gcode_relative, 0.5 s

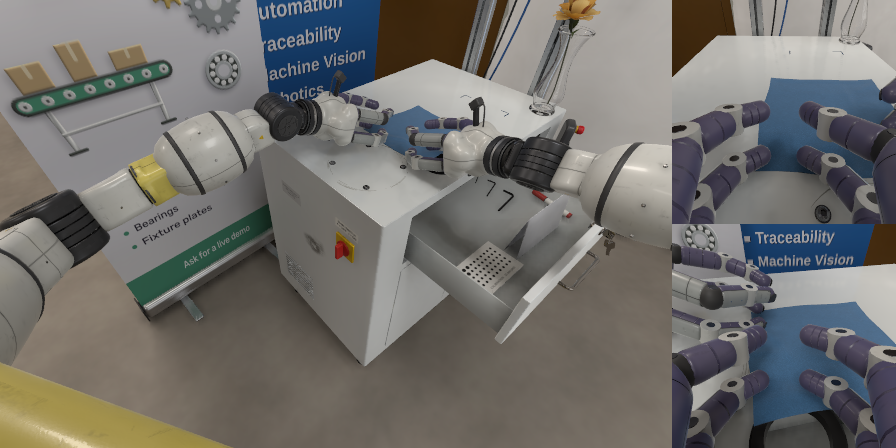R 1002 35 894, 66 67 -34, 71 -70 0, 36, tips 29 -31 234, 29 31 235, -29 31 234, -29 -31 234. L 1071 177 894, 77 -54 -34, -57 -82 0, 32, tips 29 29 235, 29 -28 235, -29 -28 235, -29 29 235. Camera 148 23 1403, 67 20 -71, 29 -96 0

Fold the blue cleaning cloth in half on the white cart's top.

T1 G91 G1 X0.2 Y0.4 Z0.5 A0.0 B0.0 C0.0 S26.7
T1 M100 (thumb) 0.0 4.0 1.0
T1 M100 (index) 0.0 -6.0 -0.1
T1 M100 (middle) 0.0 -4.6 1.0
T1 M100 (ring) 0.0 5.1 -0.3
T2 G91 G1 X-1.8 Y-2.7 Z1.0 A0.0 B0.0 C0.0 S22.5
T2 M100 (thumb) 0.0 -4.5 -0.5
T2 M100 (index) 0.0 5.3 -0.1
T2 M100 (middle) 0.0 5.4 -0.3
T2 M100 (ring) 0.0 -5.6 -0.2
